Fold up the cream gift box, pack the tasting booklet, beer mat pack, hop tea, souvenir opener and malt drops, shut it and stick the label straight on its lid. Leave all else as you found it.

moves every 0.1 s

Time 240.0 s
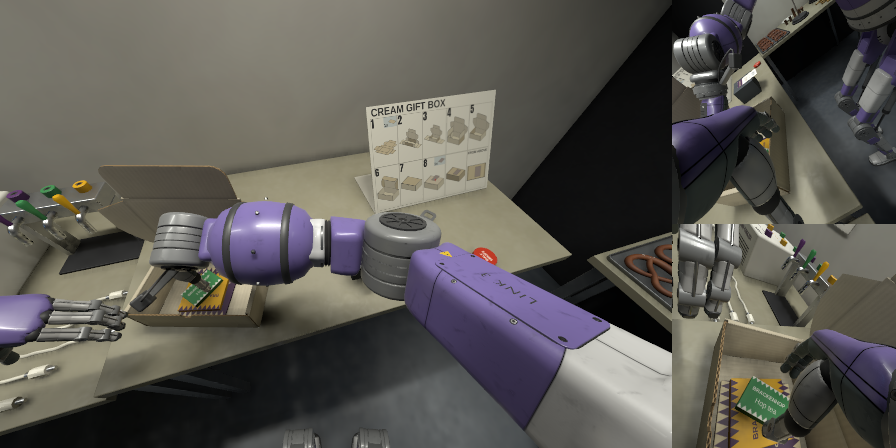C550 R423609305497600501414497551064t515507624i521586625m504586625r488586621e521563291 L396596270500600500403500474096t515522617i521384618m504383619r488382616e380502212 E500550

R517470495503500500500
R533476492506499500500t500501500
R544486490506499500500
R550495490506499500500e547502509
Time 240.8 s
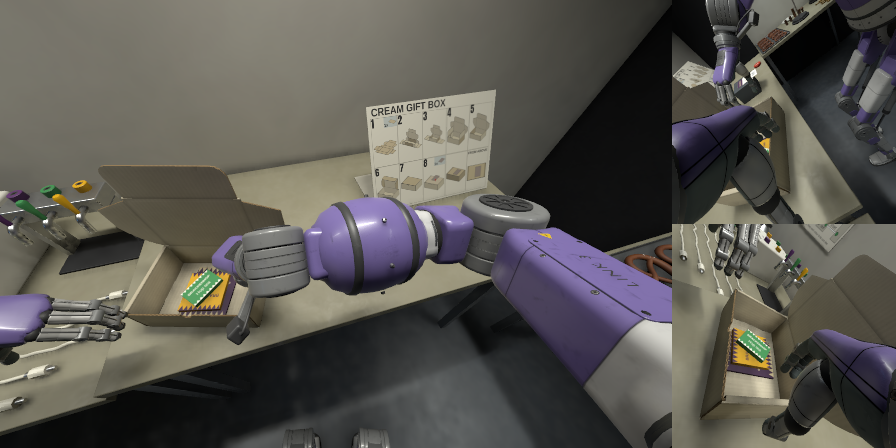C550 R461600300498598518413489547063t515508625i521586625m504586625r488586621e555560297 L396596270500600500403500474096t515522617i521384618m504383619r488382616e380502212 E500550

R551504501e551497493
R551504504502500498500e551494489
R551503508e551491486
R550503511501501498500e551488483
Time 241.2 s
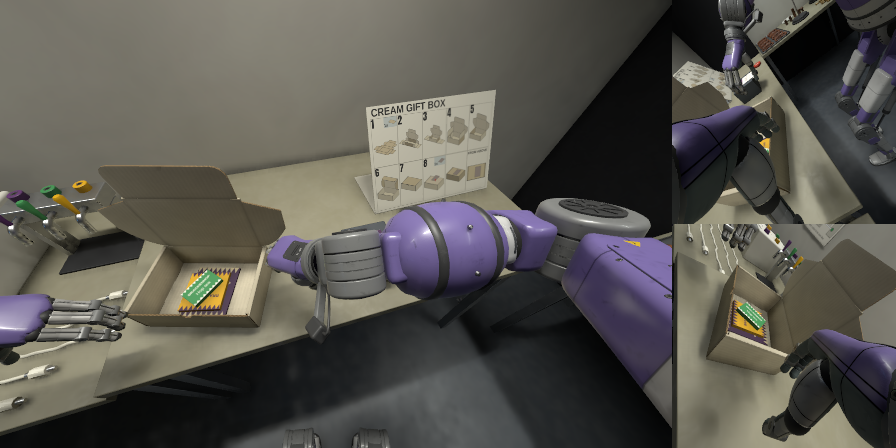C550 R484602303499598521412489547063t515508625i521586625m504586625r488586621e578558293 L396596270500600500403500474096t515522617i521384618m504383619r488382616e380502212 E500550

R550502513500501498500
R549501516499501498500
R547502518498502498500
R547501522498502499500
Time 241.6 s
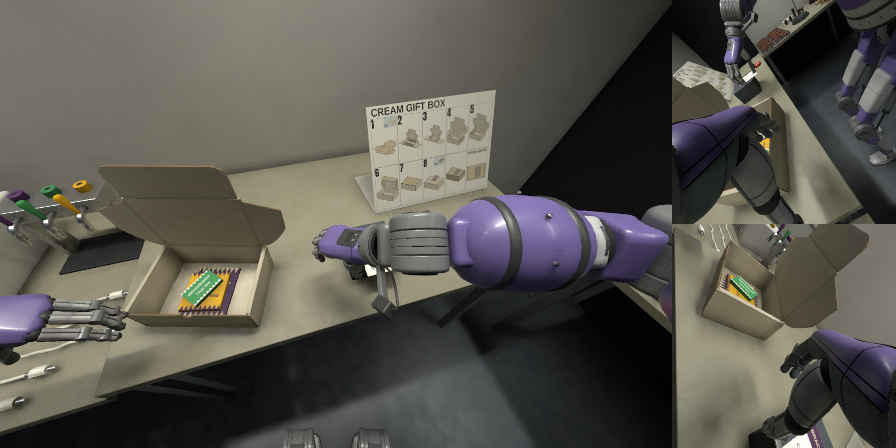C550 R505602310502598520413492549063t515508625i521586625m504586625r488586621e598552283 L396597270500600500403500474096t515522617i521384618m504383619r488382616e380502212 E500550

R545500524497502499500
R544500526497503499500e526479480
R544500528497503500500e521479482
R543501529496503500500
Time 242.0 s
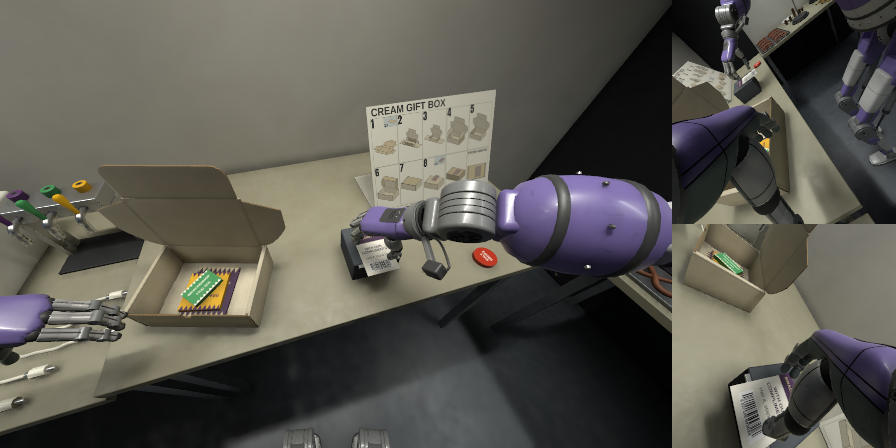C550 R524602322503599515415495553063t515508625i521586625m504586625r488586621e610543273 L396596270500600500403500474096t515522617i521384618m504383619r488382616e380502212 E500550

R542501531496504500500
R540501532496504500500
R539502533497503501500
R538503533497503501500
